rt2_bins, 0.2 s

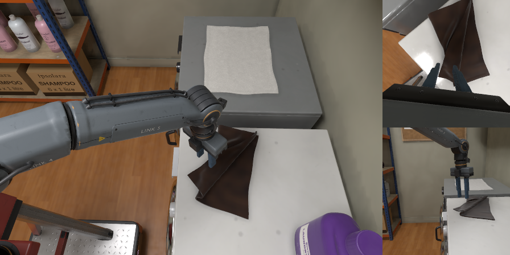R 644 337 921, 8 -3 -100, 72 -69 7, 42. Camera 619 6 1659, -3 52 -86, 100 3 -2

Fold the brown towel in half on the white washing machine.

0 106 111 113 129 131 107 172
